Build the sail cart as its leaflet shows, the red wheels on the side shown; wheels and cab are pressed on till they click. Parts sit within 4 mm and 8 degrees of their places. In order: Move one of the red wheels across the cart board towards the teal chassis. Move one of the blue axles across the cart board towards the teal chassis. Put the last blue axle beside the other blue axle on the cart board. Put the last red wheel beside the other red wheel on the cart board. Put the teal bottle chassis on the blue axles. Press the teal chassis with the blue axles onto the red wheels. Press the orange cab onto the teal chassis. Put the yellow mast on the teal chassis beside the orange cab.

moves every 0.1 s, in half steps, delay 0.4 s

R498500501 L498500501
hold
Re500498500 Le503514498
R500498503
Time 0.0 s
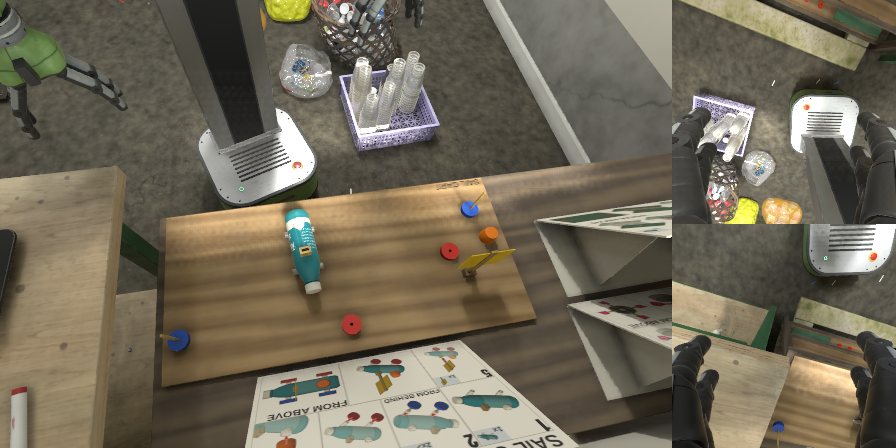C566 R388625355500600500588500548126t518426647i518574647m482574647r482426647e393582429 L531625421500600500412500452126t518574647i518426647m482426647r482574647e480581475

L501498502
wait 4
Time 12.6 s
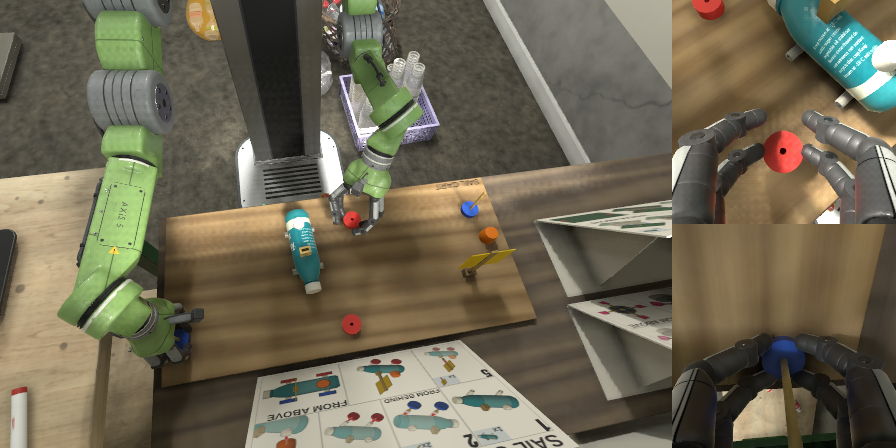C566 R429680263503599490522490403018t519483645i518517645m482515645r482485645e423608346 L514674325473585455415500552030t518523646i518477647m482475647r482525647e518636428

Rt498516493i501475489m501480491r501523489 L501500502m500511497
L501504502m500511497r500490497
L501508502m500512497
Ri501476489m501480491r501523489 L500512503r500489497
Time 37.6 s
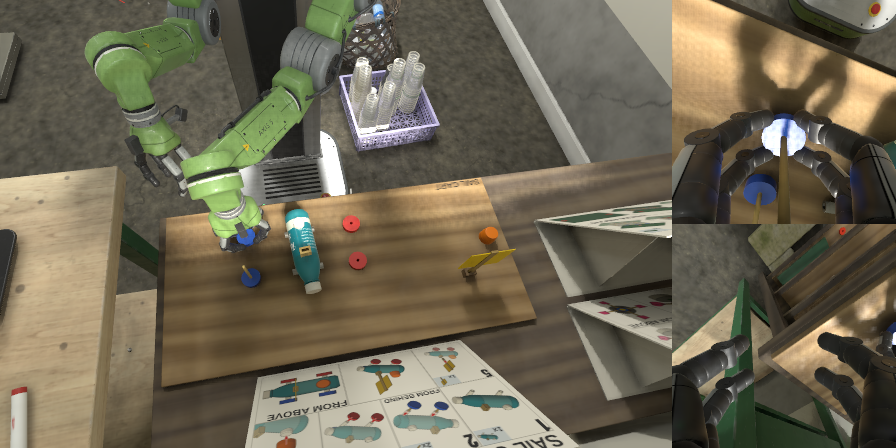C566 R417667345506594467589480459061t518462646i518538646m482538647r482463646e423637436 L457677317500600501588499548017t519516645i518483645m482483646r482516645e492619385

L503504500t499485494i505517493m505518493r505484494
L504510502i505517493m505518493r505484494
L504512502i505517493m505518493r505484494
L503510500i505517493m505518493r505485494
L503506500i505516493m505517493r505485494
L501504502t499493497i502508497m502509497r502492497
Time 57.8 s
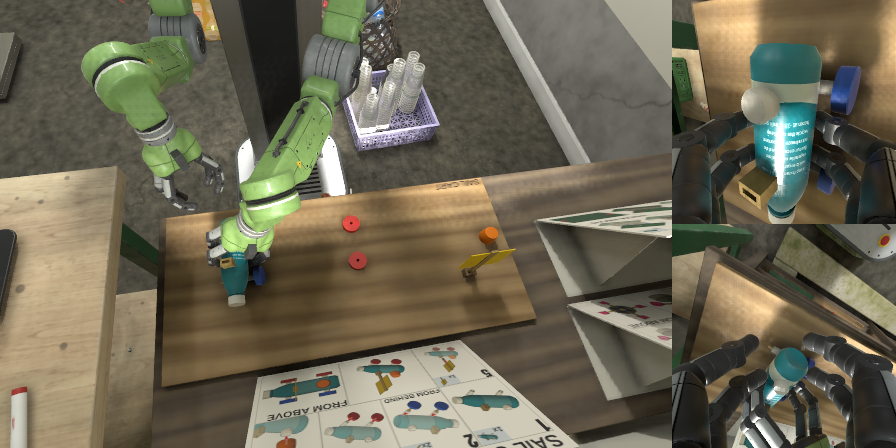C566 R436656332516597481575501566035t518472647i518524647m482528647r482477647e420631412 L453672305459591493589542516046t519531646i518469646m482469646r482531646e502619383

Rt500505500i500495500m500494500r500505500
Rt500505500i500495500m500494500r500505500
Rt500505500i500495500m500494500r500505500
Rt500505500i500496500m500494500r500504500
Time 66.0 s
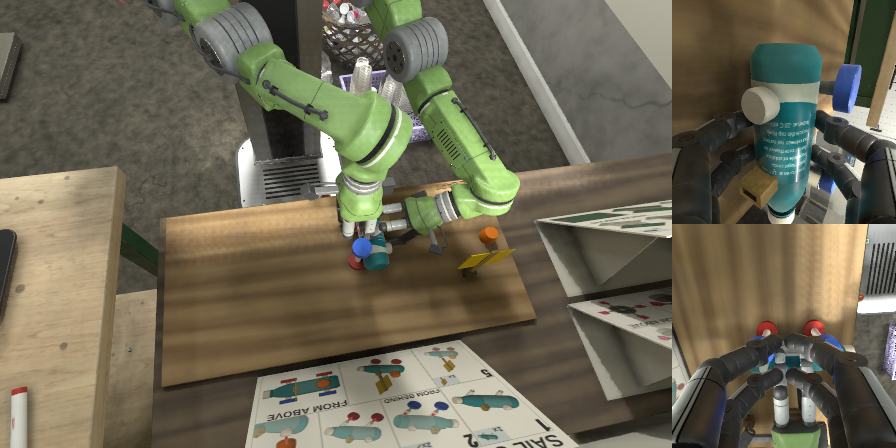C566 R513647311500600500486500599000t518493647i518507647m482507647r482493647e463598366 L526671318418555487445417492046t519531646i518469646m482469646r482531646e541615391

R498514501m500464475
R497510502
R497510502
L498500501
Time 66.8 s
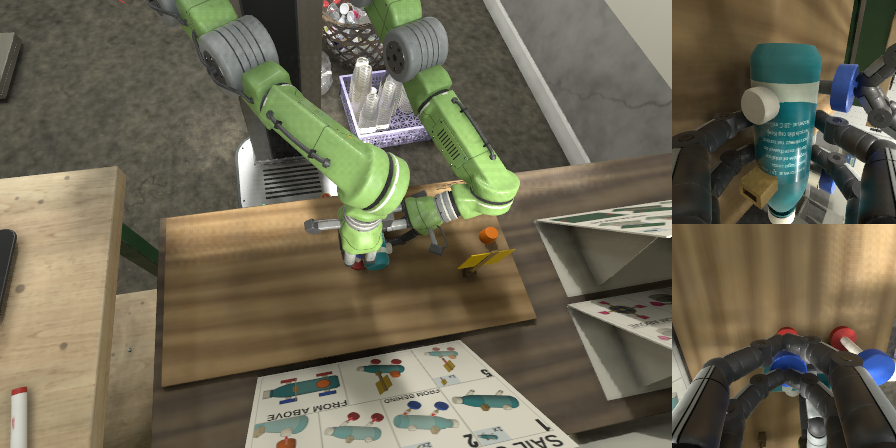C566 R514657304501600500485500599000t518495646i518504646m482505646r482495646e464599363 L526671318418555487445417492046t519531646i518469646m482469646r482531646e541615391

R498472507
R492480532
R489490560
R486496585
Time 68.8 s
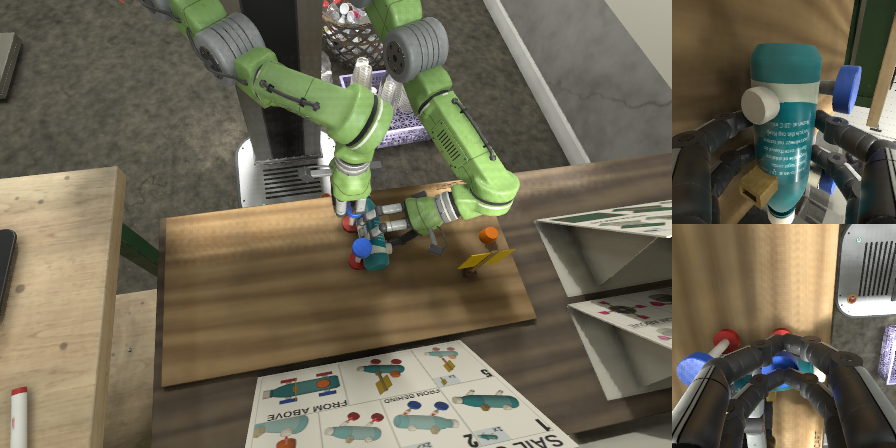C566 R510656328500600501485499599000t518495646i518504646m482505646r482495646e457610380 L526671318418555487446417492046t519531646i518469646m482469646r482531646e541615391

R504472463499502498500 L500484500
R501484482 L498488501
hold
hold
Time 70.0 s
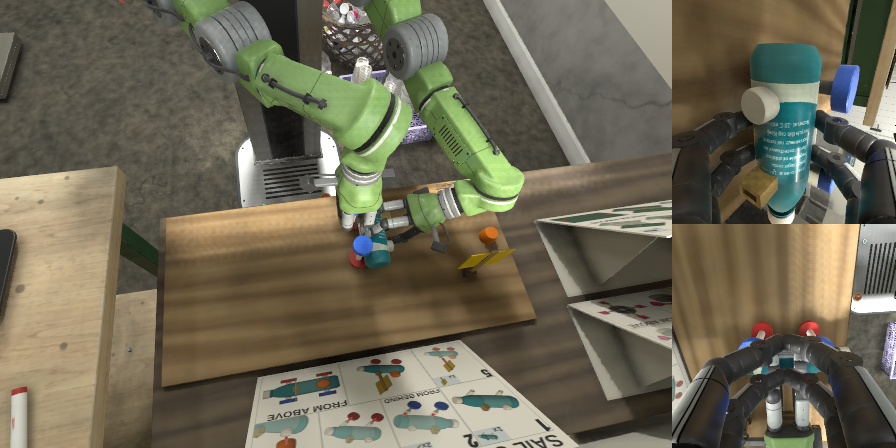C566 R511643315500600500486500599000t518495646i518504646m482505646r482495646e459600372 L526667318419557488443418493046t519531646i518469646m482469646r482531646e540613392

R401506491483500498500t500512492i500479486m500479487r500521487 L495458497488518469500
R401506491483500498500t500487500i500509499m500509499r500491499 L494464492488516469500
R403508490483500498500t500469501i500531501m500531501r500470501 L489478486488516469500
R403508490484500500500i500533502m500532502r500468502 L481490476488518469500
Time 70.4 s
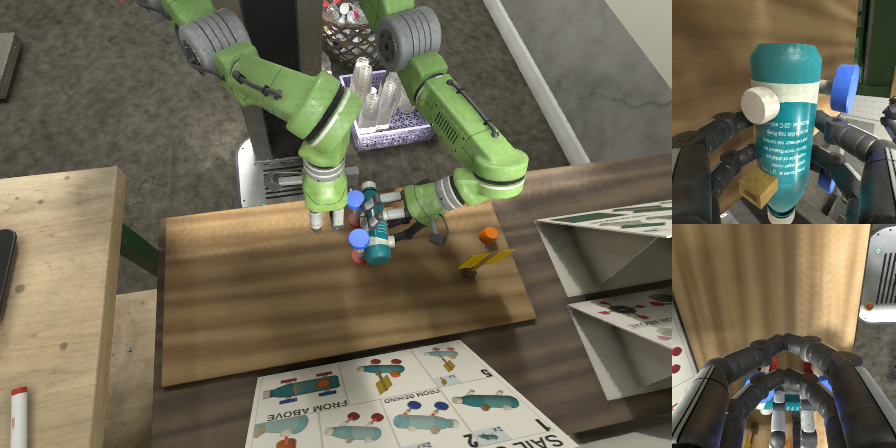C566 R494644313503599489486511598000t518495646i518504646m482505646r482495646e447609379 L526659318431572490427432506046t519531646i518469646m482469646r482531646e535610394

R407506492484500500500t500479500i500526501m500526501e454520541 L478500469488518469500
R418504493484500500500t500492500r500488500e461518538 L478504466488516469500e487502487
R441504496490502500500 L480506468487516467500
R463502498494502499500i500502500 L480504468487516467500
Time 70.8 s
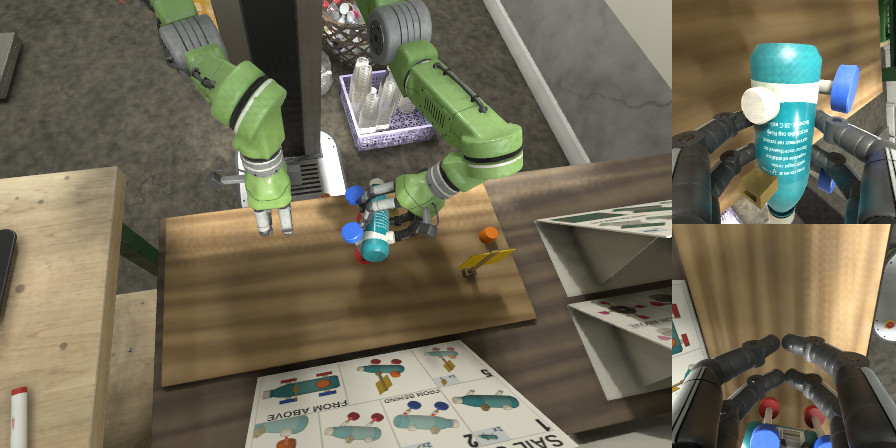C566 R473645311505597476486524596028t518475647i518519646m482520646r482480646e434617388 L525654316449586491415452522046t519531646i518469646m482469646r482531646e530609393

R483500501 L478504466485516468500
R496500501498500501500 L478508466485516468500
L478508466487516467500
L478506469487516467500
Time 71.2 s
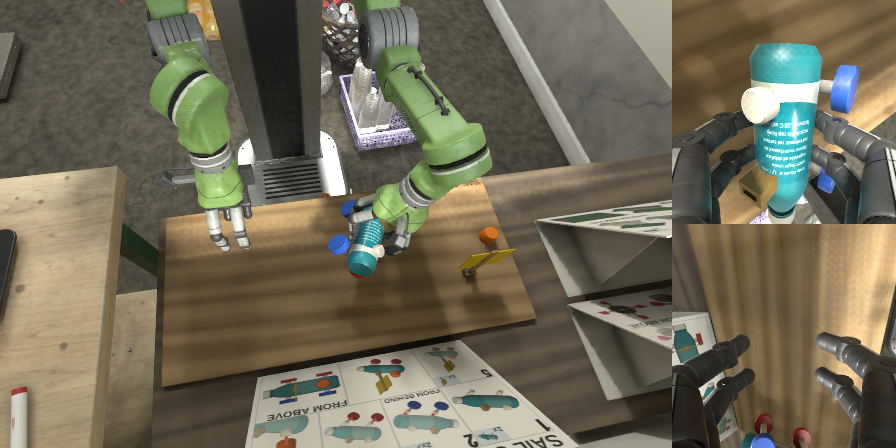C566 R458646309506594467487533593059t518462647i518537646m482538646r482462647e428620395 L521655308470595488410476537046t519531646i518469646m482469646r482531646e525610390

L478506469485518468500
L478508469485518468500
L478508469487516467500
L481512472487516467500
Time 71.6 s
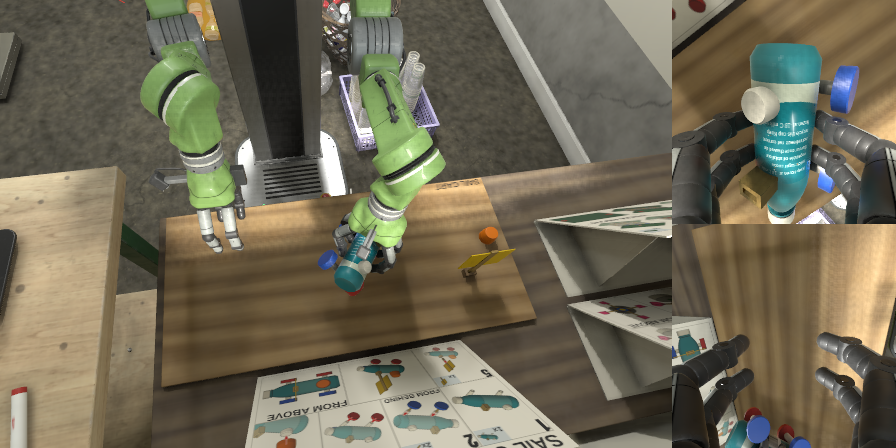C566 R456647308506594466487534593060t518462647i518538646m482538646r482462647e428620395 L517657300492598481413502549046t519531646i518469646m482469646r482531646e518612387

L485520481487516470500
L490528490487516470500
L496534498487516470500
L498536504488514471500
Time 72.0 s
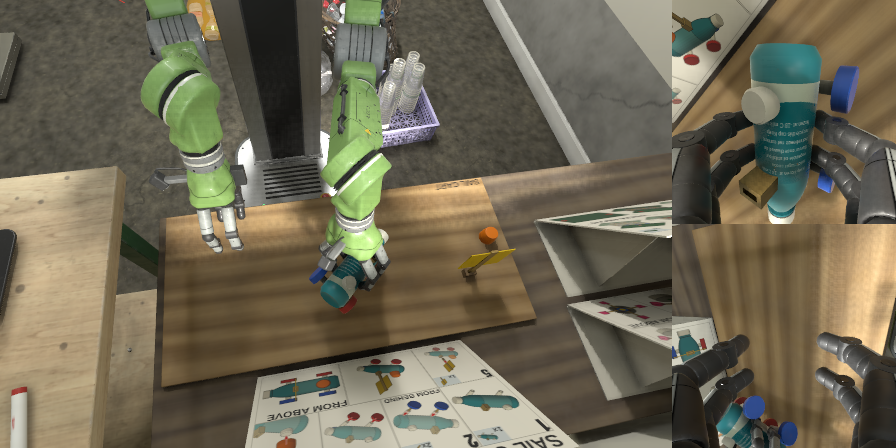C566 R456646308506594466487534593060t518462647i518538646m482538646r482462647e428620395 L513659292513595472424527558046t519531646i518469646m482469646r482531646e512615385

L499534506491510479500
L500526503493506488500
L500516503496504495500
L500508503t500484495i500525493m500524493r500475492
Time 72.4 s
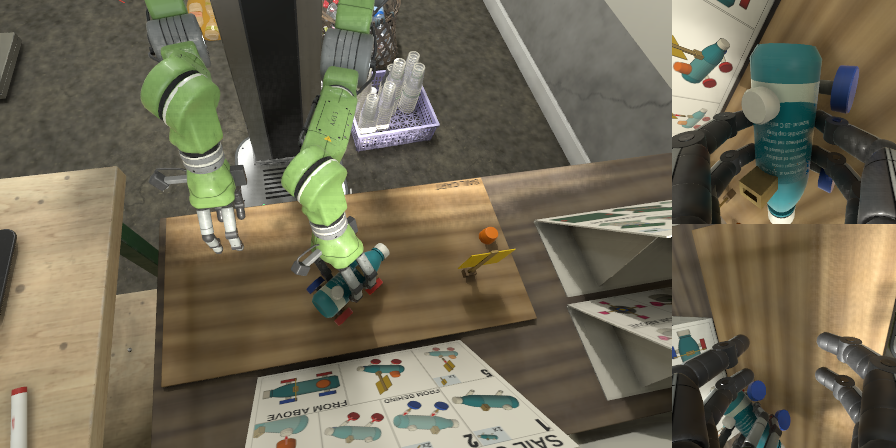C566 R456646308506594467487534593060t518462647i518538646m482538646r482462647e428620395 L512665289530587461440549563046t519531646i518469646m482469646r482531646e508621390

Lt500494499i500509499m500509499r500491499
Lt500501500i500499500m500499500r500501500
L501500502t500501500i500499500m500499500r500501500
Lt500502500i500499500m500499500r500501500
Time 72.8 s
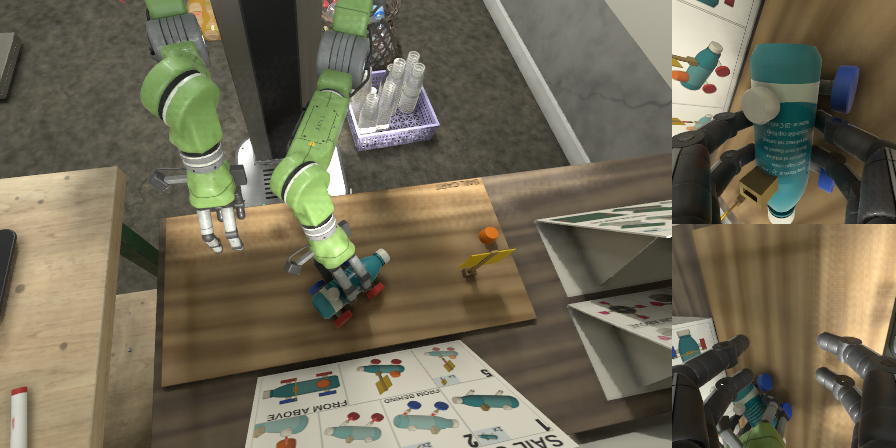C566 R456647308506594467487534593060t518462647i518538646m482538646r482462647e428620395 L512670289535583457447556564046t519531646i518469646m482469646r482531646e507623392

Lt500502500i500499500m500499500r500502500
Lt500505500i500495500m500495500r500506500
Lt500509500i500489500m500490500r500511500
Li500491500m500492500r500509500
Li500495500r500505500
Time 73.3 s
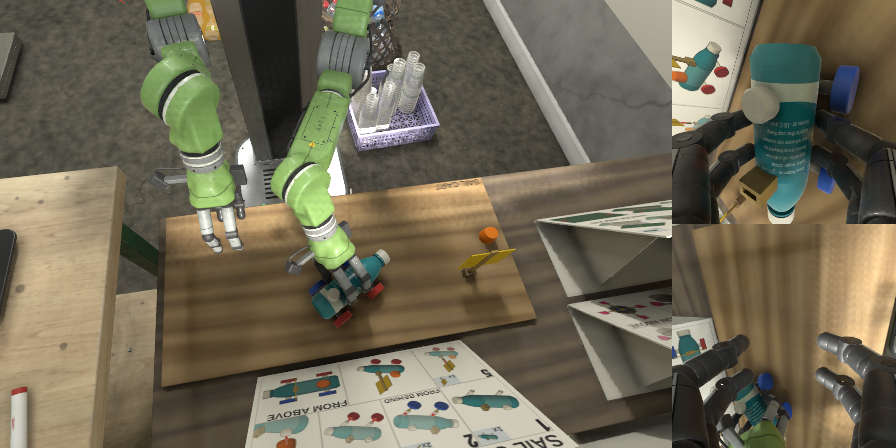C566 R456646308506594467487534593060t518462647i518538646m482538646r482462647e428620395 L512670289535583456447556564052t519534646i518466647m482466647r482533646e508623392

hold
L500498503
hold
hold
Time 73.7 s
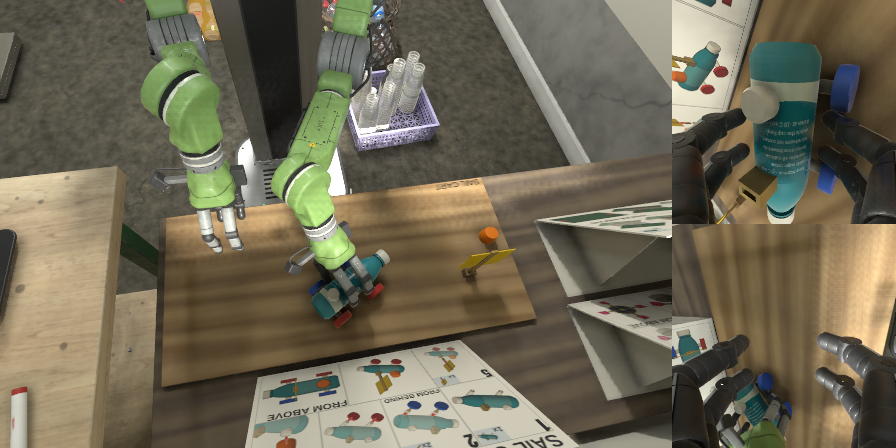C566 R456646308506594467487534593060t518462647i518538646m482538646r482462647e428620395 L512670289535583457447556564069t519542646i518457647m482458647r482543646e508623392

L500496503
L495484509
L490470516
L487450528
L491438537503500500500t500497500i500503500m500503500r500497500
L520442538508502504500t500495500i500505500m500505500r500495500
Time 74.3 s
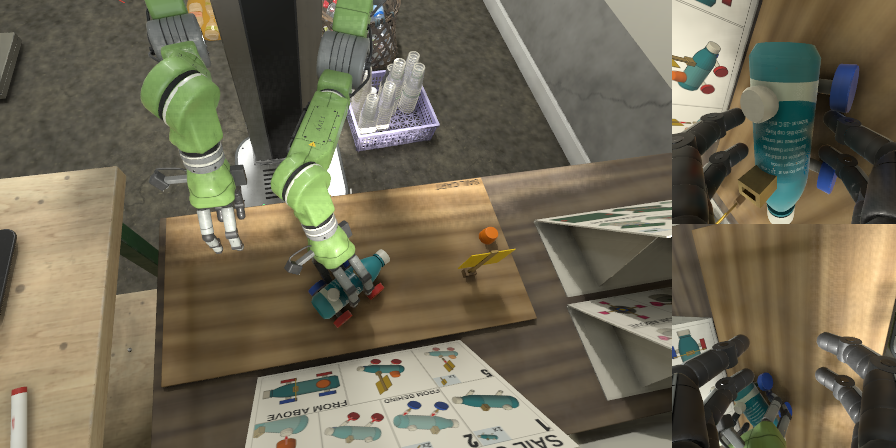C566 R456647308506594467487534593060t518462647i518538646m482538646r482462647e428620395 L511670290535583457447555564069t519542646i518457647m482457647r482543646e507623392

L556456535511504507500m500505500r500495500
L585470530515504509500t500495500i500505500m500505500r500495500
L599478529517506509500t500495500i500505500m500505500r500495500
L603480528517506509500i500505500m500505500r500495500
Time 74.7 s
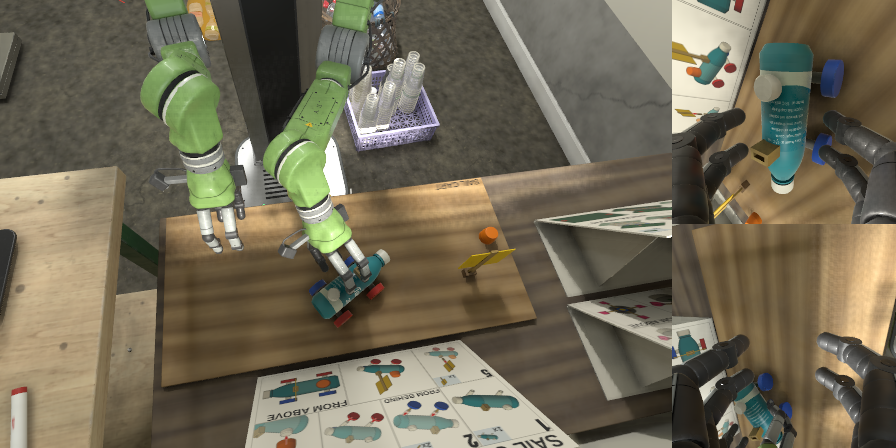C566 R456646308506594467487534593060t518462647i518538646m482538646r482462647e428620395 L510659296534584457447555565067t519541646i518458647m482459647r482542646e508622396

L605478530517506509500t500494500i500510499m500510499r500490499
L605480530519506511500t500499500i500502500m500502500r500498500
L602480529516506510500t500493499i500510498m500510498r500491498
L602480529516506510500t500501500i500497500m500497500r500503500
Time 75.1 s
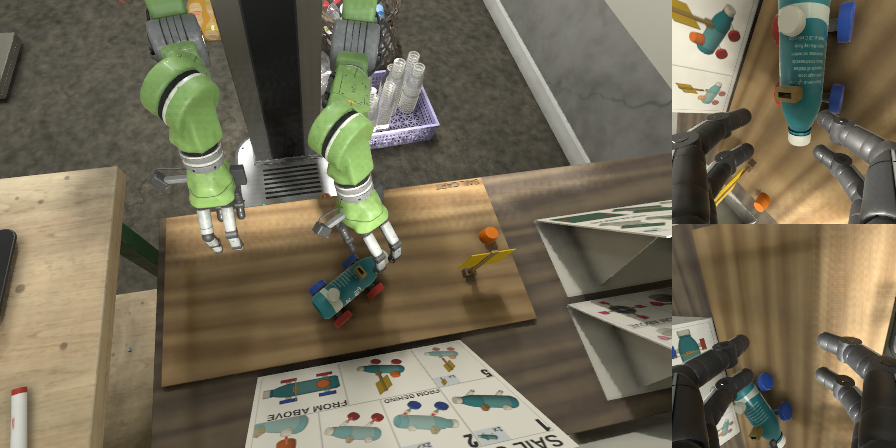C566 R456647308506594467487534593060t518462647i518538646m482538646r482462647e428620395 L528653303526590465446544572055t519535646i518464647m482464647r482536646e517620398

L602478526517506509500r500503501
L602478526517506509500t500504501
L602480529516504510500m500497501
L602480529515506509500
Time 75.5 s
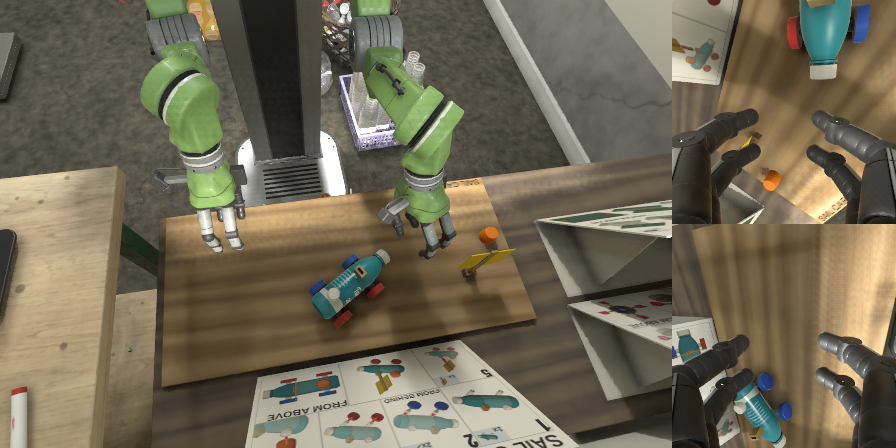C566 R456646308506594467487534593060t518462647i518538646m482538646r482462647e428620395 L550649309517595475447530580042t519530646i518472646m482472646r482528645e526615395

L599480529516506508500
L595484527516506508500
L588494525513506507500
L563524519509504505500
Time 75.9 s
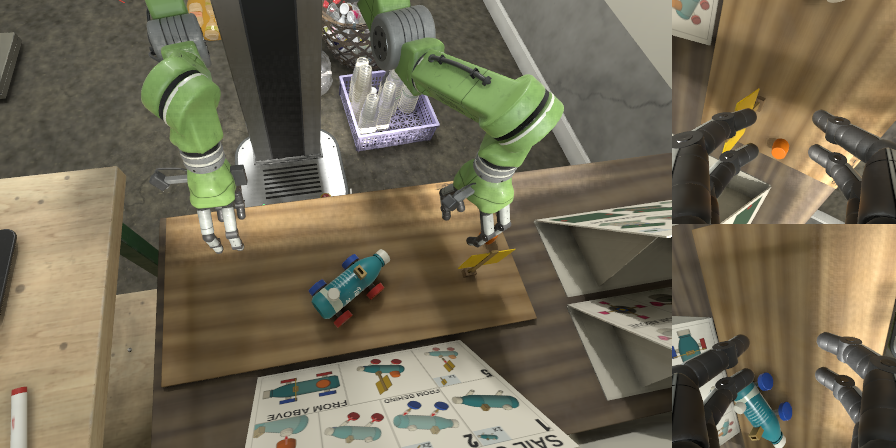C566 R456647308506594466487534593060t518462647i518538646m482538646r482462647e428620395 L573645315508599487449515585050t519533647i518467646m482467646r482533647e539606390

L536556513505502503500
L515580506
L501588502
L496574501
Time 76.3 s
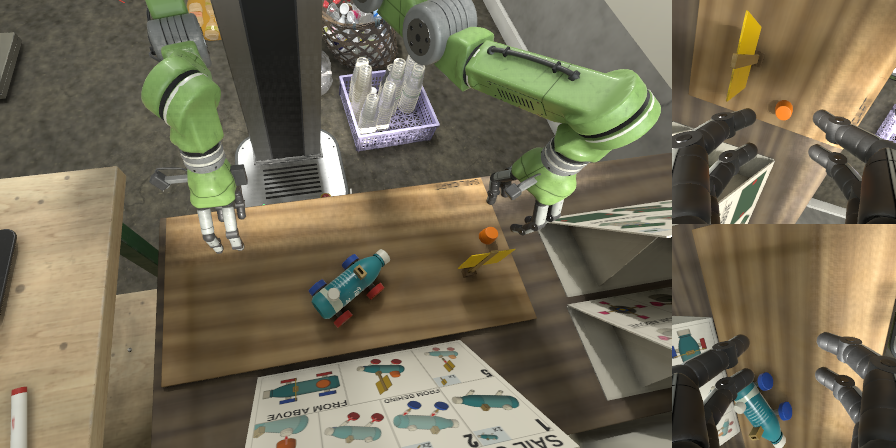C566 R457646308506594466487534593060t518462647i518538646m482538646r482462647e428620395 L593643321501600498453502588050t519533647i518467646m482467647r482533647e551598384

L496548501
L496522501
hold
hold
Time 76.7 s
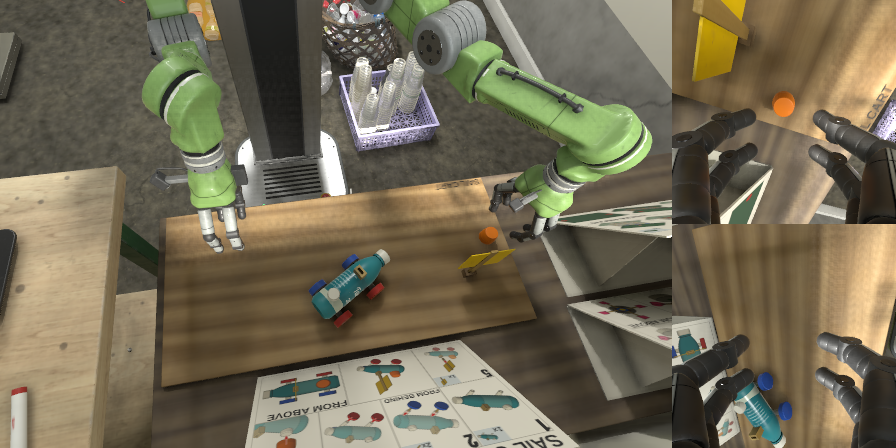C566 R457646308506594466487534593060t518462647i518538646m482538646r482462647e428620395 L597661322499600500453499588050t519533647i518467646m482467647r482533647e552606385

hold
hold
hold
L496510501502500499500
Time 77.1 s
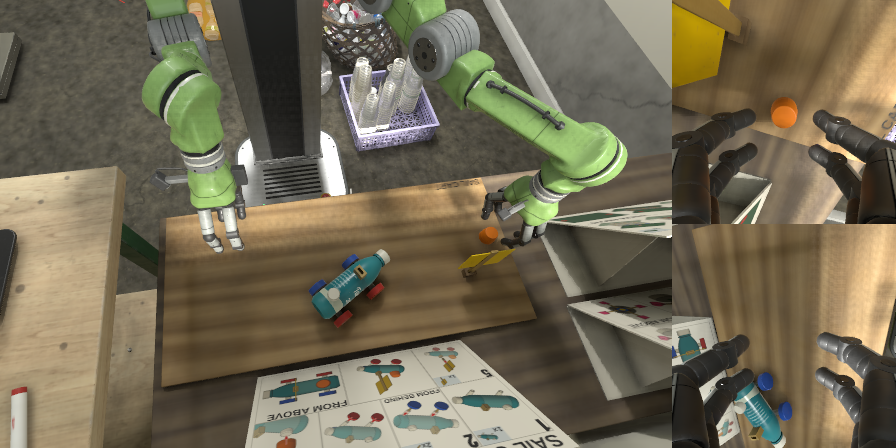C566 R457646308506594466487534593060t518462647i518538646m482538646r482462647e428620395 L596665322499600499453500588050t519533647i518467646m482467647r482533647e552607385

L494522499t500497500i500502500m500503500r500497500
L496538498t500495500i500505500m500505500r500495500
L498550501t500495500m500505500r500495500
L498550501499498498500t500496500i500505500m500504500
L498538501t500493499i500509499m500510498r500490498
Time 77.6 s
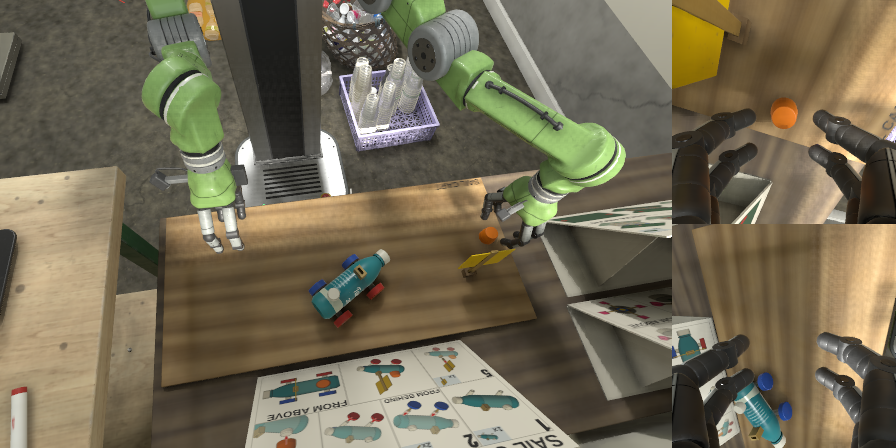C566 R456646308506594466487534593060t518462647i518538646m482538646r482462647e428620395 L596667322500600500453500588050t519533647i518467646m482467647r482533647e551608385

L497524502t500499500i500501500m500502500r500499500
L497512502
Li500497501
L498500501m500498500
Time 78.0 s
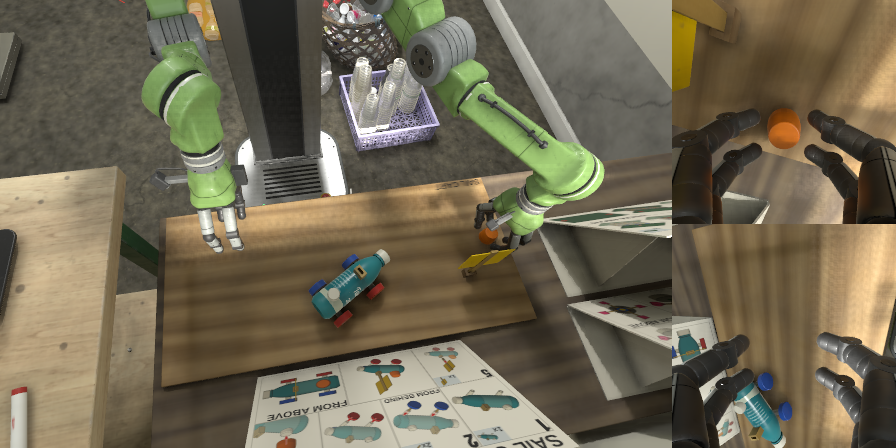C566 R457646308506594466487534593060t518462647i518538646m482538646r482462647e428620395 L596677322500600500452500588039t519527647i518472646m482472647r482528647e551611385

hold
Lt500494500i500505500m500506500r500494500
Lt500489500i500511500m500512500r500488500
Lt500488500i500512500m500512500r500488500
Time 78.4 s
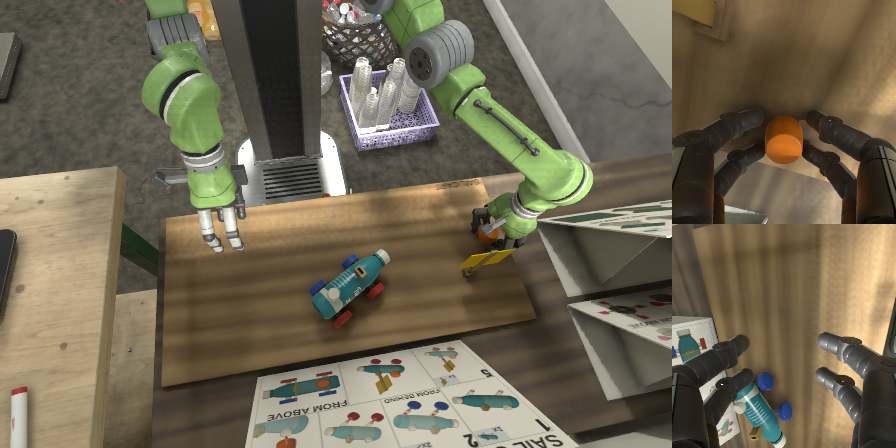C566 R456646308506594466487534593060t518462647i518538646m482538646r482462647e428620395 L596680322500600500452500588038t519527647i518473647m482474647r482527647e551612385

Lt500496499i500507498m500506498r500493498
Lt500488495i500518493m500518493r500480492
Lt500481491i500527487m500527486r500471486
L498488501t500484493i500522490m500523490r500477490
L500472503t499486493i500520490m500521490
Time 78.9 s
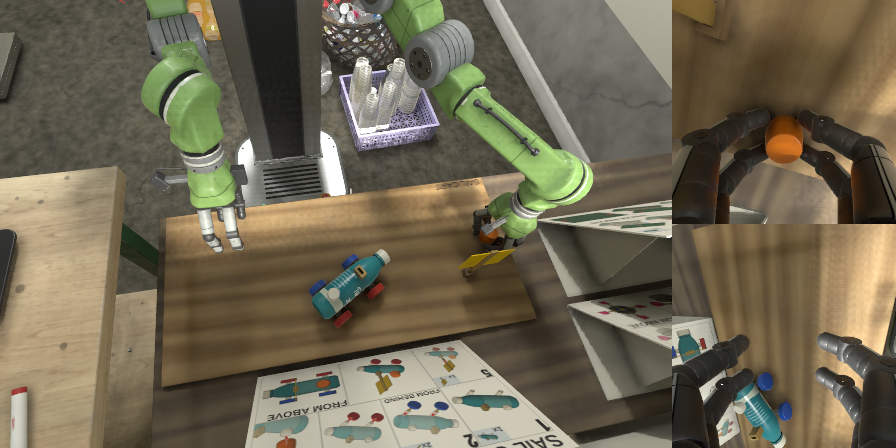C566 R456646308506594466487534593060t518462647i518538646m482538646r482462647e428620395 L596680322500600500452500588017t519516647i518483647m482483647r482519647e551612385

L500448503t498488494i500517491m500518492r500483492
L498420501t498489495i500516492m500516493r500484493
L497402502i500518492m500517493r500483492
L497394502t498487494i500520490m500519491r500481490
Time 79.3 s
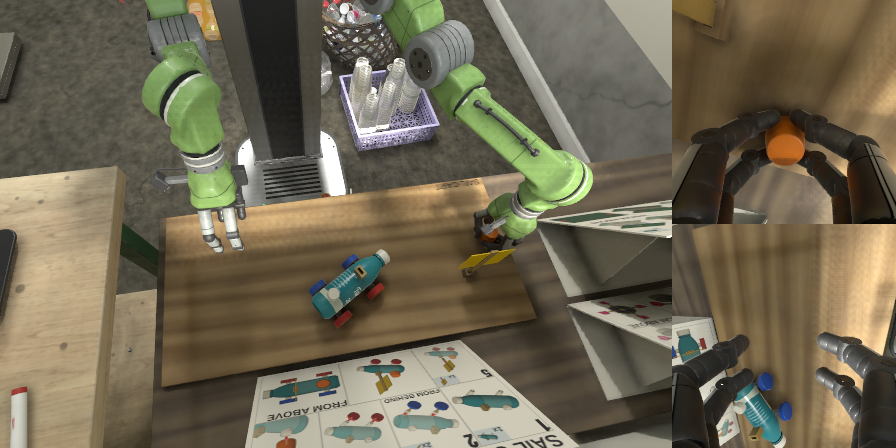C566 R457647308506594467487534593060t518462647i518538646m482538646r482462647e428620395 L596679322500600500452500588006t520511644i518489644m482489644r482511644e551611385

L488402497i500521489m500520490r500479489
L470418488501496502500m500519491r500480490
L446444479501492502500i501520490r501481491
L421468468503488500500t498488495i501520490m501518492r501481491e468484482
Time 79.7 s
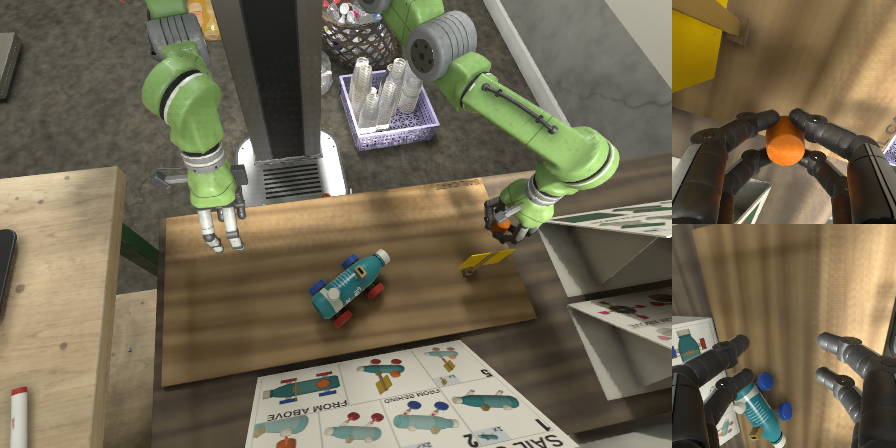C566 R456646308506594467487534593060t518462647i518538646m482538646r482462647e428620395 L596662322501600499452501588007t520511644i518488645m482489644r482512645e551604385

L406484462503484500500e461494480
L401488461500484500500i501519491m501517492r501482491
L398490461498484501500t498489495i501518491m501516493r501483492
L398492461500484503500i501517491m501515493r501483492
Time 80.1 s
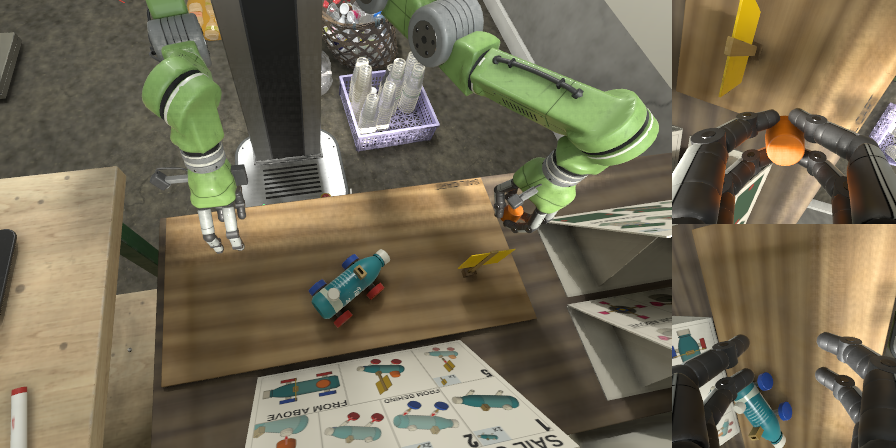C566 R457646308506594466487534593060t518462647i518538646m482538646r482462647e428620395 L588647318501600499449501586007t520511644i518488644m482489644r482512645e546598383

L399490459500484500500t497490496i501517492m501515494r501484493
L402490460500484500500i501517492m501514494r501484493
L399492459498484501500i501516492m501514494r501485493
L399492459498484501500t498490496i501516493m501513495r501485494
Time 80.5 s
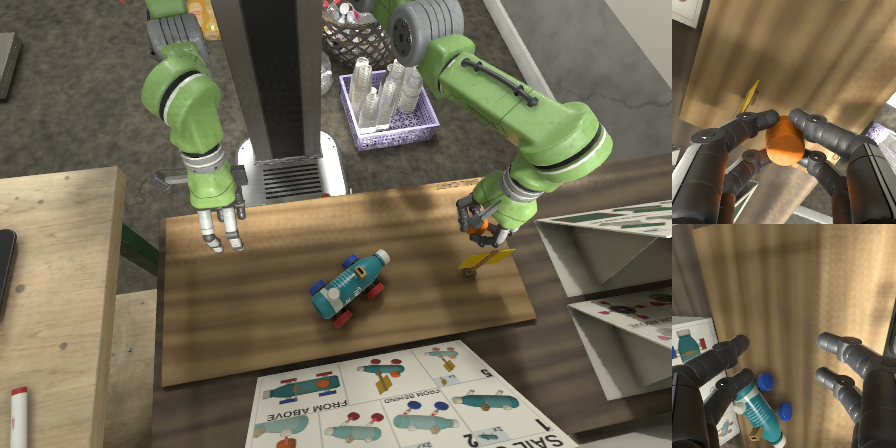C566 R456647308506594467487534593060t518462647i518538646m482538646r482462647e428620395 L566645309501600500439501579007t520511645i518488645m482489644r482512645e537596379

L401492461498484501500t498491496i501515493m501513495r501486494e460482468
L401490461498484501500i501514493m501512495r501487494e460480465
L401490461500484500500t498492496i501514494m502511495r502487494e458474462
Re500498497 L402490460498484501500i502513494m502511495r502487494e456480461
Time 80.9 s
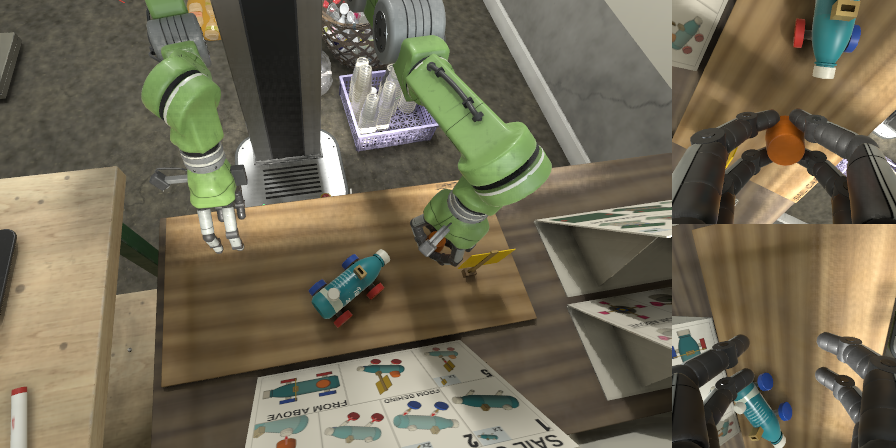C566 R456646308506594466487534593060t518462647i518538646m482538646r482462647e428620395 L544643300501600500429501571008t520512645i518488645m482489644r482512645e528591374

Re500496497 L405496463498484501500i502513494m502511495r502488494e458488462
L413504467498486501500t498491496i502514493m502512495r502487494
L433524474498490501500t498490496i502516493m502513495r502485494
L460552485497494500500i502517492m502514494r502484493
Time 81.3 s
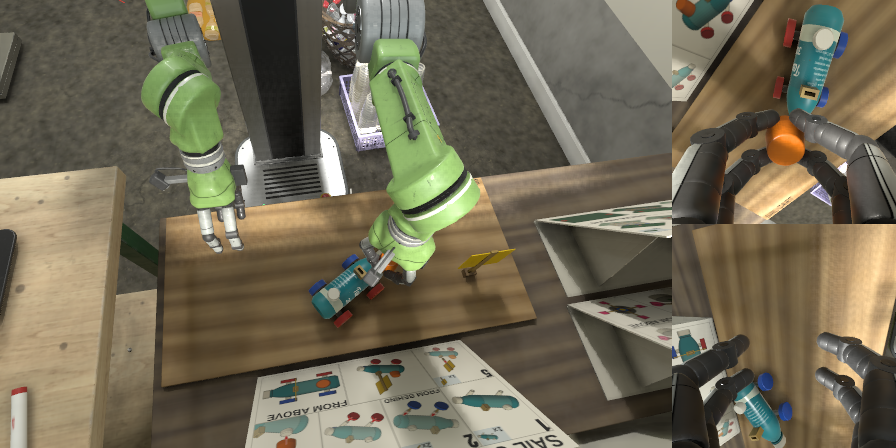C566 R456646308506594466487534593060t518462647i518538646m482538646r482462647e428620395 L522641290501600501421500561008t520512645i518488645m482489645r482512645e518586366

L482562494i502517492m502514494r502484493
L497552500i502517492m502514494r502484493
L501532502498500501500i502516492m502514494r502484493
Li502516492m502513494r502485493
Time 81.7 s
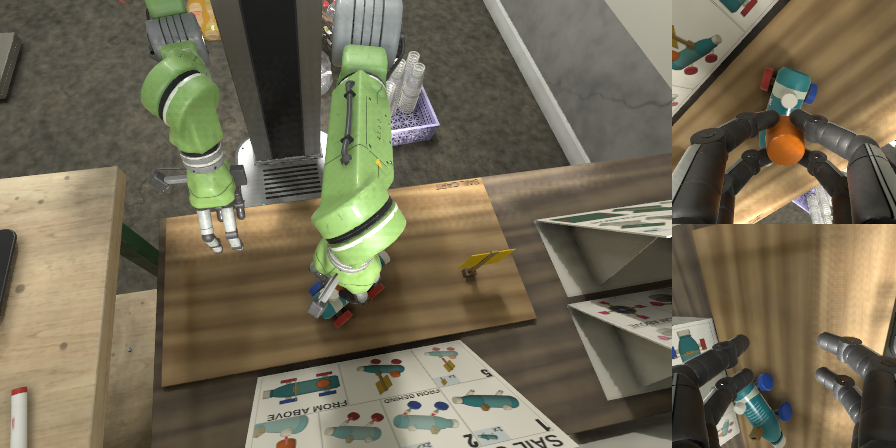C566 R456646308506594466487534593060t518462647i518538646m482538646r482462647e428620395 L505645283501600501415500553008t520512645i518488645m482489644r482513645e511585360

Li502516492m502513494r502485493
L501498504498500501500i502516493m502513495r502485494
Li502516493m502513495r502485493
Li502516493m502513495r502485493
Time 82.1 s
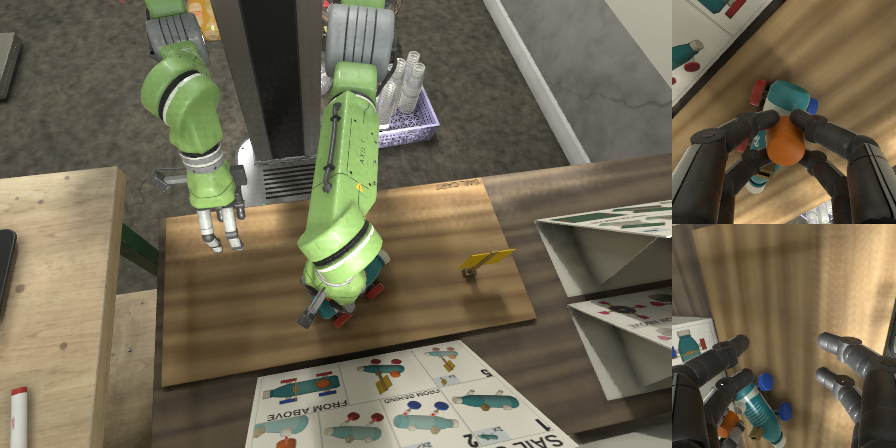C566 R456646308506594467487534593060t518462647i518538646m482538646r482462647e428620395 L504655282501600501415500553008t520512645i518488644m482489644r482512645e510588359

L502504503i502516493m502513495r502485494
L502508503i502516493m502512495r502485494
L502512503i502515493m502512495r502486494
L504514505t497491496i502515493m502512495r502486494
